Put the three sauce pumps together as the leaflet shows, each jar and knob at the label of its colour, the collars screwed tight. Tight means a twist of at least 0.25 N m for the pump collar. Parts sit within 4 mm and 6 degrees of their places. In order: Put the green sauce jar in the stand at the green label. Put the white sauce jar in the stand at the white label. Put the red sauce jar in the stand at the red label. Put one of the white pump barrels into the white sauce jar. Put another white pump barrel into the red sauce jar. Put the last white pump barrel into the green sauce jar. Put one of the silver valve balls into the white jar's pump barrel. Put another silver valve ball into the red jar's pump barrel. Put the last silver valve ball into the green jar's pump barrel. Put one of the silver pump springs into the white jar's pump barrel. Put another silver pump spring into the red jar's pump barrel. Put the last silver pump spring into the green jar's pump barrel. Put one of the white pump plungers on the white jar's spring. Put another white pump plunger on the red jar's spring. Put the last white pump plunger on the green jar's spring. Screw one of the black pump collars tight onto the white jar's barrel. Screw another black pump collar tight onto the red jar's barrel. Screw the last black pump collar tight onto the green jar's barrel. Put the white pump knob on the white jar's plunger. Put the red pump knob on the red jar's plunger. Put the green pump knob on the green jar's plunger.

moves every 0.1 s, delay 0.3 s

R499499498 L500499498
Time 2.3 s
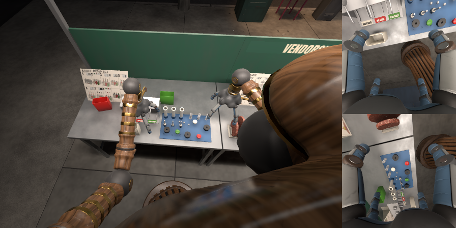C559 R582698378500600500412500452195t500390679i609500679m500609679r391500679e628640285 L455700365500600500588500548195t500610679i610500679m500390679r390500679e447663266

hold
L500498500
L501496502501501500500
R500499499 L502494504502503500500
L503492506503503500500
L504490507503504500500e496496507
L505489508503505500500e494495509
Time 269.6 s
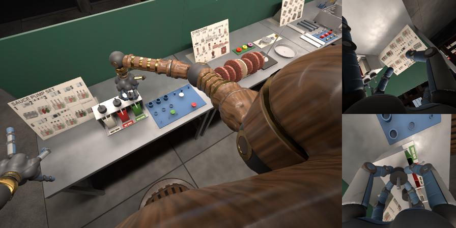C559 R433694404499600500441500419046t500467678i532501678m499533678r466500679e533617371 L340674298462566565414500449057t500539679i646500658m500462679r355500658e354595154

R503501500500549500500
R503501500500549500500
R503501500500550500500e493511492
R503501500500551499500
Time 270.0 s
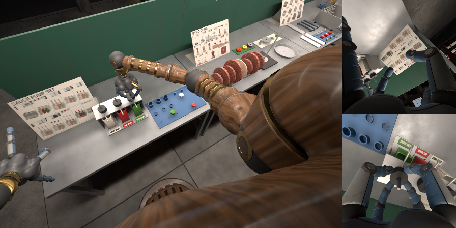C559 R433695404500600500400500490046t500467678i533500678m500533678r466501679e531623367 L340674298462566565414500449057t500539679i646500658m500462679r355500658e354595154

R504501500500551499500
R504501500500551500500
R503501500500552500500e492511490
R503501500500552499500i486501494m497484493r514498494
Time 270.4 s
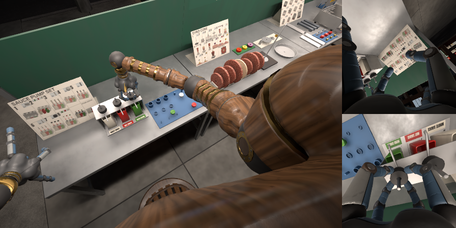C559 R433695404500600500422500562046t500467678i533500679m500533678r467501679e529628363 L340673298462566565414500449057t500539679i646500658m500462679r355500658e354595154

R504501500500552499500
R504501500500552500500e491510489
R503501499501552500500e492508490
R503501499501552499500
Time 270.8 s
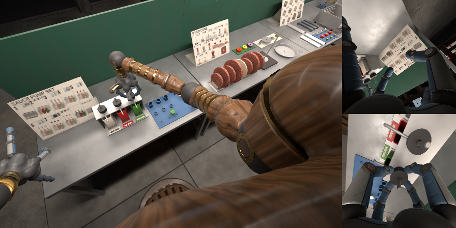C559 R433694405500600500489500599046t500467678i533500679m500533678r467500679e526634358 L340673298462566565414500449057t500539679i646500658m500462679r355500658e354595154

R503501499500551499500
R503501499500551500500i486502494m498486494r514500494
R503501499500552500500e491507490
R503501499500551499500
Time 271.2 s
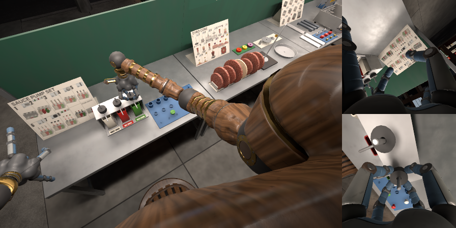C559 R433695404500600500555500583046t500466678i533500679m500533678r467500678e523639353 L340674298462566565414500449057t500539679i646500658m500462679r355500658e354595154

R503501500500548499500
R503500499501543500500
R503500499501526500500
R503500500500509499500
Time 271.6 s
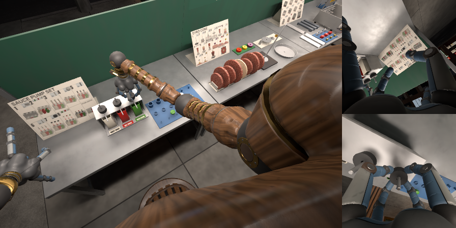C559 R433695405500600499599500511046t500466678i533500678m499532678r467499679e519642348 L340673298462566565414500449057t500539679i646500658m500462679r355500658e354595154

hold
hold
Rt500507497i490501496m500490496r511501496
R503501499t500502499i496500499m500496499r504500499
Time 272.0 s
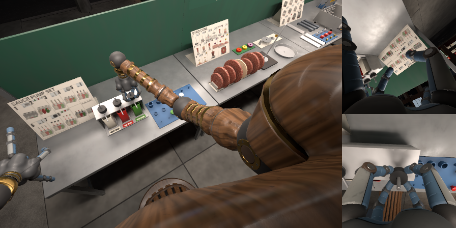C559 R433695405500600500598500480046t500466678i533500678m499532678r467499679e517644345 L340673298462566565414500449057t500539679i646500658m500462679r355500658e355595154

Rt500499500i501500500m500501500r499500500
R503501499500497500500t500499500i501500500r499500500
R502501500500479500500t500499500i502501500m500502500r498500500
R502500500500459500500t500498500i502500500m500503500r498500500
R502499500500451500500t500496500i504500500m500505500r496500500
R502498499500450500500
R502499499500449500500i503500500m500504500r496501500e508490514
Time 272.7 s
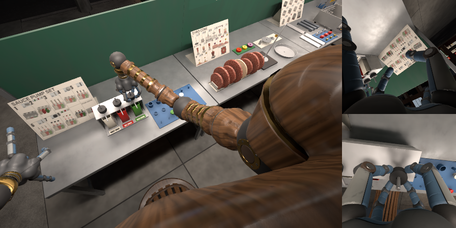C559 R433695405500600500600500494050t500464678i535500679m499534678r465499679e517644345 L340673298462566565414500449057t500539679i646500658m500462679r355500658e354595154

R502499500500449501500i503500500m501503500
R502499501499450501500
R502499500499450500500e505487513
R501499500500450500500
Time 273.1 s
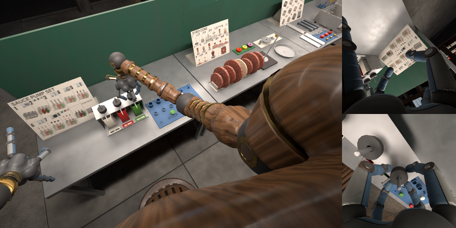C559 R433695404501600501575499567058t500460678i538500679m499538678r461499679e521641350 L340673298462566565414500449057t500539679i646500658m500462679r355500658e354595154

R502499499499450500500
R501499499499450500500e505487513
R501499500500450500500
R502498500500450500500
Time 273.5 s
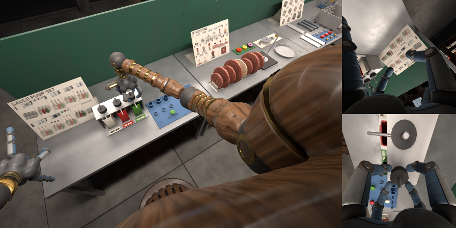C559 R433696405500600501505499600060t500460678i540500679m500540678r459500679e525637355 L340674298462566565414500449057t500539679i646500658m500462679r355500658e354595154

R502499500499450500500e504485512
R502499500499450500500
R501499500499451501500e503484512
R501499499499452501500e504481514
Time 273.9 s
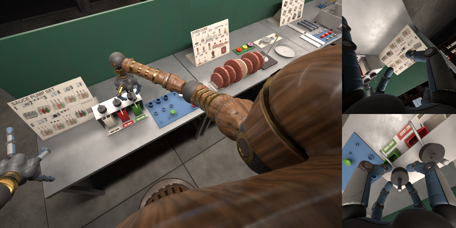C559 R433695404501600501433500574061t500460678i541500679m500540678r459500679e528632360 L340673298462566565414500449057t500539679i646500658m500462679r355500658e354595154

R502498500500452500500
R502498499500452500500
R502499499500452500500e500485509
R501499500500452500500
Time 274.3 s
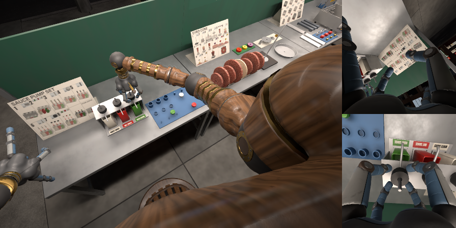C559 R433695404500600500400500506061t500460678i541500679m500540678r459500679e531625366 L340673298462566565414500449057t500539679i646500658m500462679r355500658e354595154

R501499500499453500500
R501499499499453500500
R501499500500452501500e499486507
R502499500500452501500
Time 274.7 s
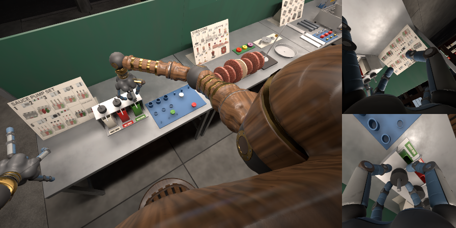C559 R433695404501600501423501436061t500460678i541500679m500540678r459500679e532618370 L340673298462566565414500449057t500539679i646500658m500462679r355500658e354595154

R503498499500452500500
R502499499500452500500
R501499500500452500500t500502501i497500501m500498501r504500500e495482508
R500499499499451500500t500504501i496500501m500496501r505500500e493464514
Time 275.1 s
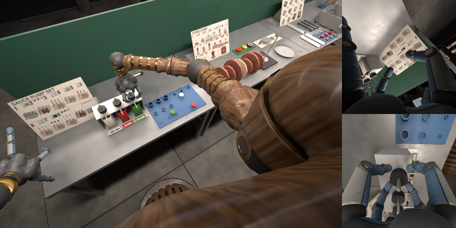C559 R433696405500600500487500401061t500460678i541500679m500540678r459500679e533613373 L340674298462566565414500449057t500539679i646500658m500462679r355500658e354595154

R500498499500454500500t500504500i495500500r505500500e490453516
R502498500500472501500t500506500i493500500m500494500r506500500e492469510
R502498500499491501500t500506500i493500500m500494500r506500500
Rt500502500i494500500m500494500r506500500
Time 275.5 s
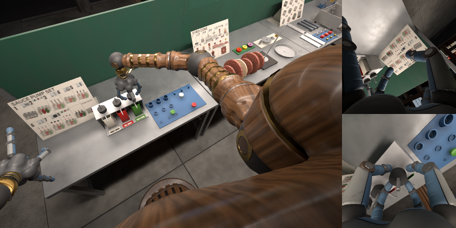C559 R433696404501600500551500414059t500461679i540500679m500540679r461500679e531603377 L340673298462566565414500449057t500539679i646500658m500462679r355500658e354595154

Rt500500499i498500499m500494499r500501499
R502499500500504500500t500505498i493500497m500495498r507500497
R502499500500520500500t500510496i488500494m500490495r512500494e500522493
R502499500500538500500t500514495i483500493m500486493r518500493
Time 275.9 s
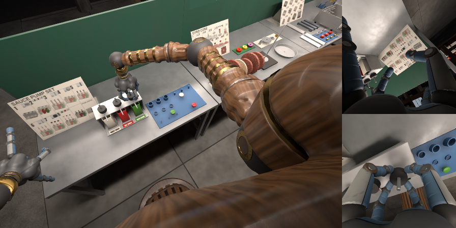C559 R433695404500600500578500438048t500466680i534500680m500534680r465500680e531595379 L340673298462566565414500449057t500539679i646500658m500462679r355500658e355595154

R502499500500546500500m500484493r518499493
R502499499501547500500m501485493r518500492
R502499499501546500500
R502499500500546500500
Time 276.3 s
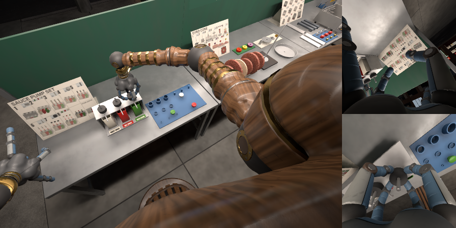C559 R433695404500600499562500422046t500466679i532500679m500532679r466500679e532602377 L340673298462566565414500449057t500539679i646500658m500462679r355500658e355595154

R502499500500547500500
R503499500500547500500e497509496
R502499500500546500500r517498492
R502499500500546500500
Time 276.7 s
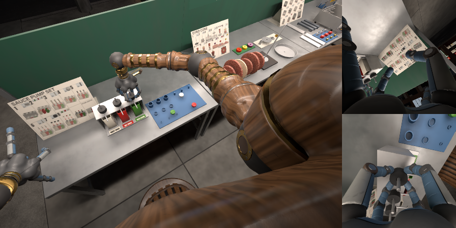C559 R433696404500600500486500401045t500467679i531501679m500533679r466501679e533607375 L340673298462566565414500449057t500539679i646500658m500462679r355500658e355595154

R503499500500546500500e496509495
R503499500500547500500
R503499500501547499500
R503499500501547499500t500510496i484498493m499483493r517497493e495509494
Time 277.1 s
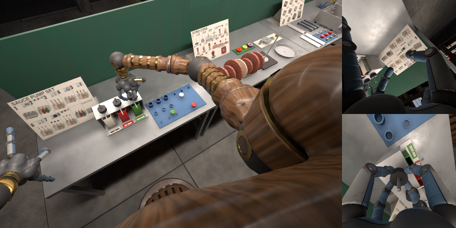C559 R433696404500600500423500436045t500468679i532501679m500533679r466501679e533612373 L340673298462566565414500449057t500539679i646500658m500462679r355500658e355595154

R503499501500548500500
R503499501500548500500
R503499501501549500500e495510494
R503499501501549499500
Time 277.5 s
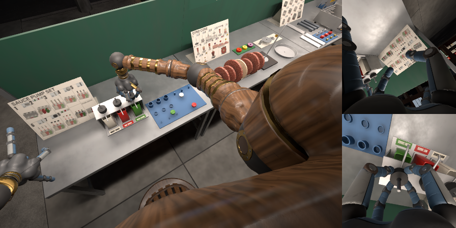C559 R433696404500600500400500494045t500468679i532502679m500534679r467501679e532617370 L340674298462566565414500449057t500539679i646500658m500462679r355500658e355595154

R503499501500549499500m498482492
R503499501500549500500
R503499500501548500500e495510492
R504499500501548499500
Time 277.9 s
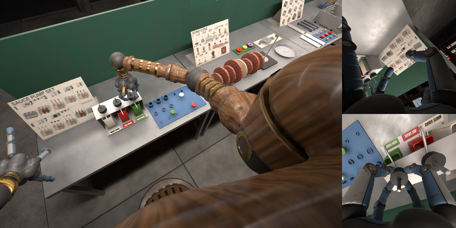C559 R433696404500600500430500572045t500468679i532501680m501533679r467501679e531623367 L340673298462566565414500449057t500539679i646500658m500462679r355500658e355595154

R504499500500549499500
R503499500500549500500e492510491
R503499499501549499500i483501492m497484493r516498493
R503499499501549499500
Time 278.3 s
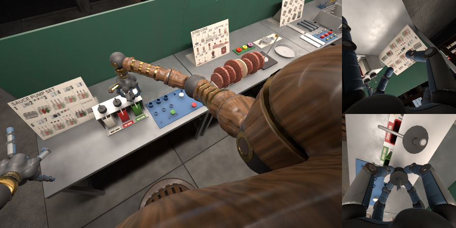C559 R433696404500600500499500600045t500467679i533500680m501532679r467500679e530628363 L341673298462566565414500449057t500539679i646500658m500462679r355500658e355595154

R503499499501550499500e491509491
R503499499501550499500
R503499499500550500500
R503499499500545500500t500508497i489501496m499491496r511499496e491506491
